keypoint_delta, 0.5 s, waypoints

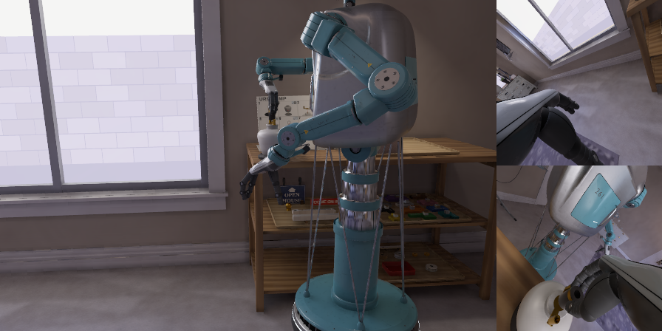R 104 142 1735, 0 100 0, 17 0 -98, 21, tips 15 27 124, 24 62 125, 6 63 125. L 39 349 1110, 0 100 0, 84 0 -54, 96, tips 15 12 123, 21 -106 124, 4 -106 125. Base. Camera 1097, 0 22 98, 100 2 0

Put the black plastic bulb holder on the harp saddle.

R501506500503500488497501515t501515496i499491497m500493498 L500500500 B499500500
